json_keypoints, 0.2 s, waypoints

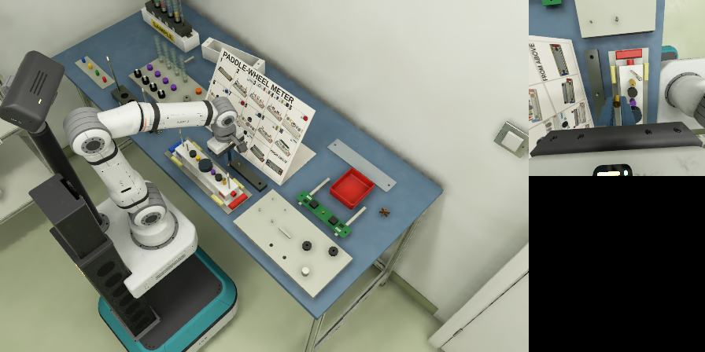R 342 -86 113, 0 -1 -100, -100 0 0, 12. Base. Camera -207 -819 1356, 39 40 -83, 72 -69 0
{"arm": {"points": [341.3, -83.9, 233.4, 357.6, -85.5, 113.5, 325.9, -85.5, 113.4]}, "base": [0.0, 0.0, 0.000]}

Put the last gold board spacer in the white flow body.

{"arm": {"points": [312.1, 59.1, 236.5, 325.7, 58.1, 116.4, 297.1, 58.2, 116.6]}, "base": [0.0, 0.1, 0.000]}
